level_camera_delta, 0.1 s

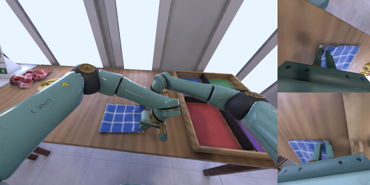R 25 472 360, -44 90 -1, 90 44 -4, 14. L 20 473 214, -43 90 4, -90 -44 2, 13. Base. Head 5 45. Camera 494, 0 71 71, 100 0 0

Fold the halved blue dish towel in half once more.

R510493500500500496500 L510495501500500497501 B500500500 E500500
